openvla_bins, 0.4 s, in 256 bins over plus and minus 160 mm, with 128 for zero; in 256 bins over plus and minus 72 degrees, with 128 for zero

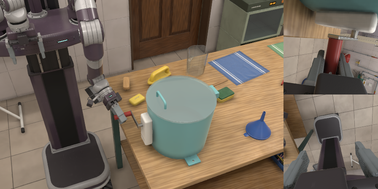R -427 -142 1163, 1 75 66, -93 25 -26, 94. L -83 110 1335, 54 83 -13, 19 -28 -94, 26. Camera 1896, -1 -75 -66

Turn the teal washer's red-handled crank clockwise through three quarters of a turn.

128 128 128 128 128 128 255 126 125 128 128 128 128 180
